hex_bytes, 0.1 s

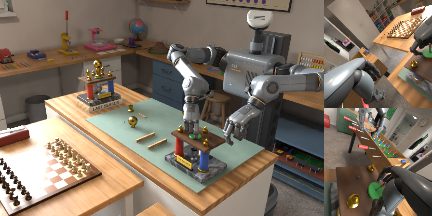R 154 633 1145, 7 100 -2, -18 -1 -98, 31, tips 17 15 108, 27 80 111, 6 44 64, -14 42 56. L 282 547 969, 0 100 -1, 89 0 46, 34, tips 17 -21 123, 26 -72 125, 6 -72 124, -13 -40 67. Base. Camera 799, 1 40 91, 100 -2 0

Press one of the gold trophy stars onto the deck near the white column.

8008027F980080080097A8008008008008008008008058198007F781F800800800800800800A4D800800800800800800800800800800800800800800800
